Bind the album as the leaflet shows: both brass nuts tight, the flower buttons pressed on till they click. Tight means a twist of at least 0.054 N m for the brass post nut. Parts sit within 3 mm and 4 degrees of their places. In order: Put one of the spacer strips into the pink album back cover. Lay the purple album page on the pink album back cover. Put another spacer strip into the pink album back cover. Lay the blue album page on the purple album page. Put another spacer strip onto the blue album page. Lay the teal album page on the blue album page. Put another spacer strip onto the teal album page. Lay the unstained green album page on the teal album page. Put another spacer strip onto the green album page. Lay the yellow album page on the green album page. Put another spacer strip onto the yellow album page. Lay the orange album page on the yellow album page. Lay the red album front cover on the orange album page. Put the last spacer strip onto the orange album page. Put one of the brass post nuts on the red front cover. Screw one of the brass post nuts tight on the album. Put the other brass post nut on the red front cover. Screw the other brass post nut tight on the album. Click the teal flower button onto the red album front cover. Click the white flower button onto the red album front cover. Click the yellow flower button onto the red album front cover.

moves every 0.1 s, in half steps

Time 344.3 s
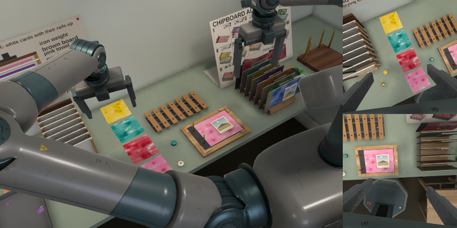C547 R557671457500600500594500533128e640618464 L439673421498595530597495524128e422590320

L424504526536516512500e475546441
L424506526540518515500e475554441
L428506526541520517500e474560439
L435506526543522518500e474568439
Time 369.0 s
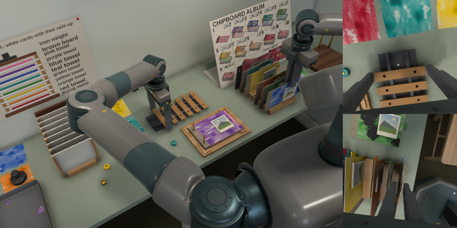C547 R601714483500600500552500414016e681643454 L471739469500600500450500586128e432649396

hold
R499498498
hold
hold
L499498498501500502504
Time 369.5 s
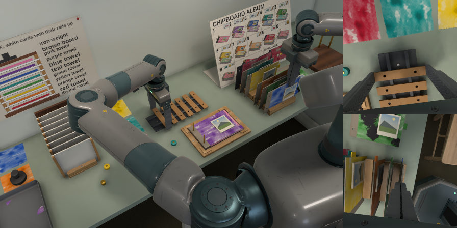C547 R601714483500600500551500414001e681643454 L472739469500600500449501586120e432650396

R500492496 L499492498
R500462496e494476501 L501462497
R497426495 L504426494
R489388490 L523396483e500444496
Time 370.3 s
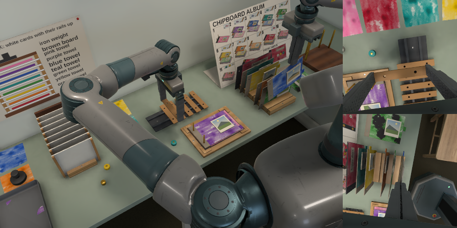C547 R596685481500600500552500414001e677628454 L484719462500600500449499586120e432637395

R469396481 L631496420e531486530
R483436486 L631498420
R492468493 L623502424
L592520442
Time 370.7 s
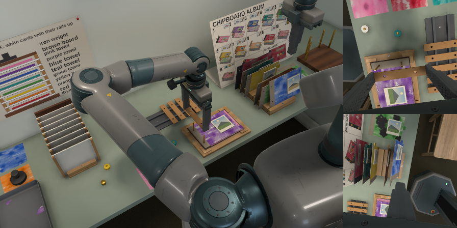C547 R592671478500600500552500414000e672621455 L509719447500600500449500586120e438635401

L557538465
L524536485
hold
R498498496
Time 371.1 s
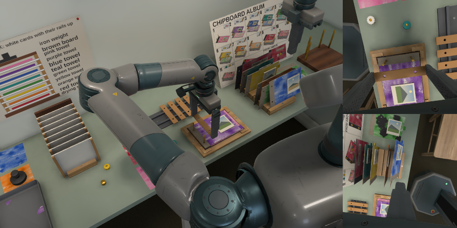C547 R592671479500600500552500414000e672621455 L514725444500600500449501586120e441638404

hold
hold
R517520523494500496516
R536546550485500491500
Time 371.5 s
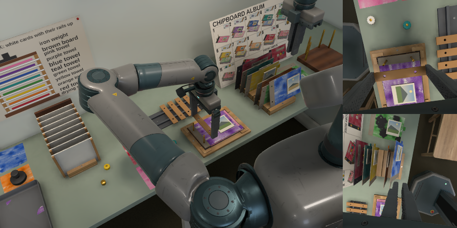C547 R593673480501600498552498414016e672621455 L514724444500600500449500586120e441638404

R556572580478500486500
R565586593474500486500
R568592596473500484500e458534528
R566596586475500485500e452528529
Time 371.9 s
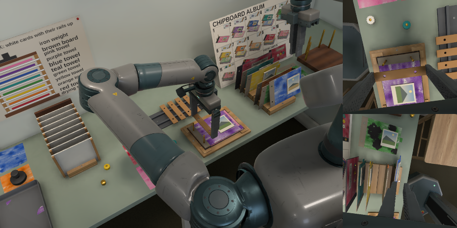C547 R605688497509598481551479416016e668629459 L514725444500600500449500586120e441638404

R551592554483500488500e467528519
R533584520
R517556499
hold
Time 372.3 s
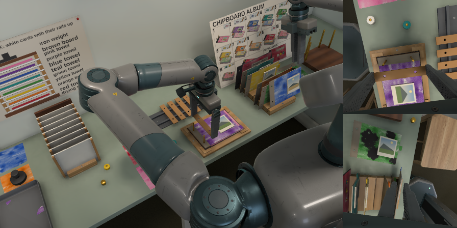C547 R610702501513596475550472418016e665634461 L514725444500600500449500586120e441638404

hold
hold
hold
hold
R501510493
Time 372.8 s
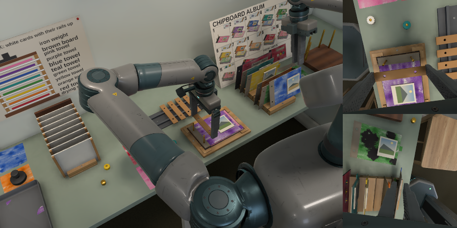C547 R610702501513596476550472418016e666634461 L514725444500600500449500586120e441638404

R504524489
R505536487
R505538487
R504530489
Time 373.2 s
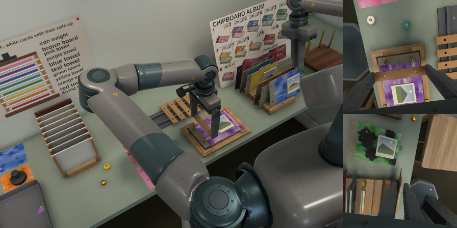C547 R611707500513596476550472418016e667637461 L514725444500600500449500586120e441638404

R503522492
hold
R500502496500500500484
hold
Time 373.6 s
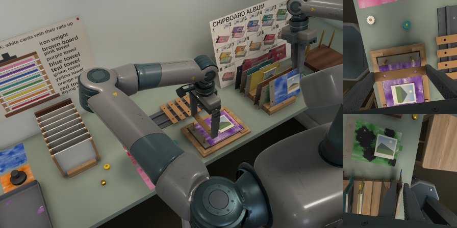C547 R612711499513596476550472418004e668639461 L514725444500600500449500586120e441638404

hold
hold
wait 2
R498492496
R498460496
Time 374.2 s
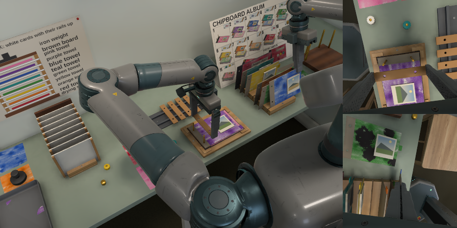C547 R612710499513596476549472418001e668639461 L514725444500600500449500586120e441638404

R495422494503500501500
R483388477511500504500
R469372457518500510500e523442478
R456368439526500514500e536436468
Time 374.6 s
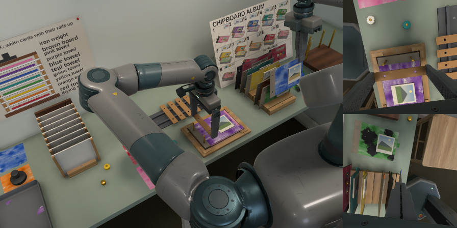C547 R609692495510598483550480416001e671631458 L514725444500600500449501586120e441638404

R450372430528500518500e535440466
R454388433527502516500e528448470
R461408443521502512500
R474442463512500508500
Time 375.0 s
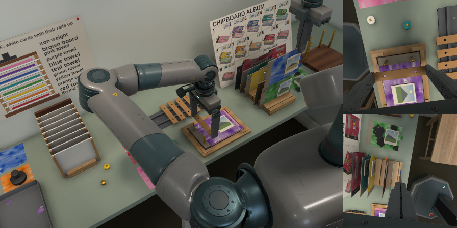C547 R601673484501600499551499414001e677621452 L514724444500600500449500586120e441638404

R485472483504500505500
hold
hold
hold
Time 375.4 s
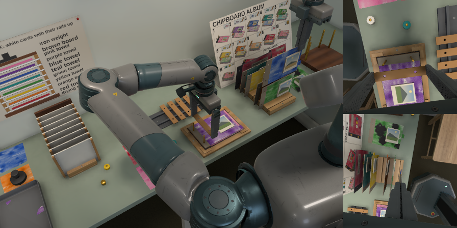C547 R600671483500600500551500414001e677620451 L514725444500600500449500586120e441638404

L480498485
L462500475
L462502475
L478504486
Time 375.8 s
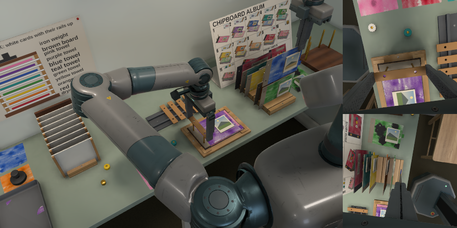C547 R600671483500600500551500414001e677620451 L509725441501600500450500586120e437638400

L493508494
R500500496498502501500 L499514498
R497506475482514504500 L501524497
R492512449463528510500 L501534497
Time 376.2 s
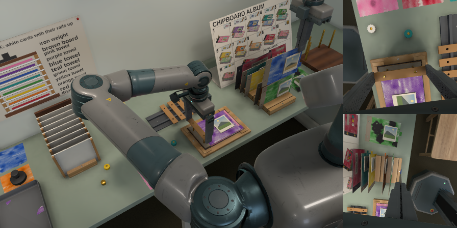C547 R600672481498600494547495412001e677620452 L508728441500600500449500586120e436640400

R488518426443540515500 L501544497
R486522416433548517500 L499546498
R486522412428552520500 L499538498
R483518411425554519500e542556485 L499526498e503514505
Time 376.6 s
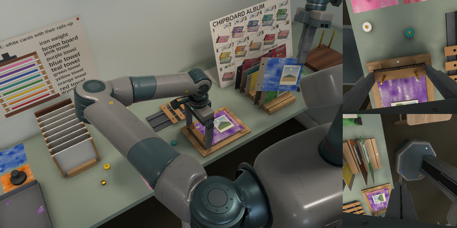C547 R598676467481589459523463410001e681628451 L508736441500600499449501586120e437645401

R481516412425554519500 L499512498
R480514414425554519500 L501504497502502499515
R477516416426554521500
R474520419426554521500 L501496497
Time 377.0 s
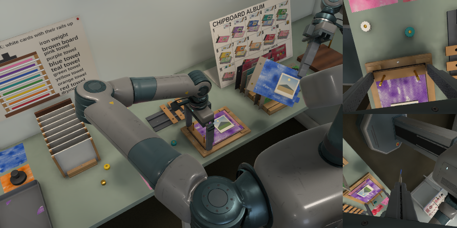C547 R594679452455561435503428431001e691639446 L509737441501600500450500587128e437645401

R469530422425554519500 L504464498500504500500
R460542424425554519500 L510424498500510500500
R451556426427554518500e553568447 L517386499500516500500
R445568428430554519500e542566452 L524364495500520500500
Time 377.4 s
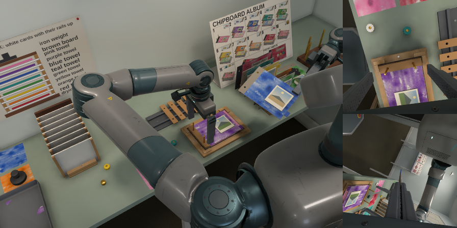C547 R587687439428524435496405470001e703652437 L511723441501600500456500590128e437639401

R447568438437548516500 L529350496500524500500
R455562450447540513500 L537350494500532500500e530412504
R472542467467526509500 L557366496500548500500e545422517
L579390495500566500500
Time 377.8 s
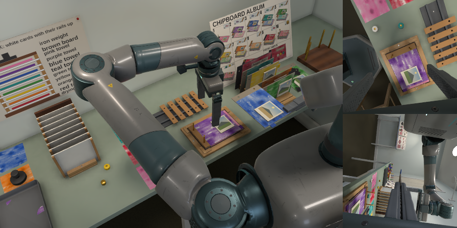C547 R580697432414500448500400500001e706661431 L519698441501600500477500597128e442624401

L599426494500582500500
L607458493499592503500
L611484493501594502500
L613498492500596500500
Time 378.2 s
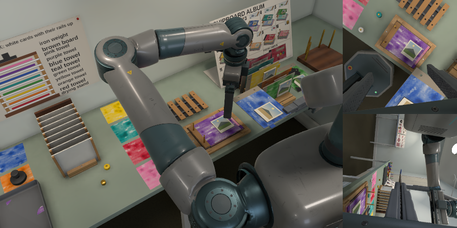C547 R580698432414500449500400500001e707662431 L535691440500600500525500597128e456620411

L613504492500596500500e594516556
L611506493500594500500e597518552
L603504494502586499500e591516544
L587504493501574497500e578518535
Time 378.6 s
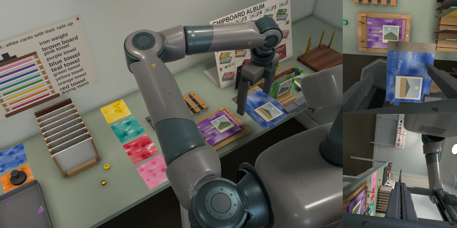C547 R580697431414500449500400500001e707662431 L557692439499600500577500563128e473622420

L557502494501548497500
hold
L505500497500506500500
hold
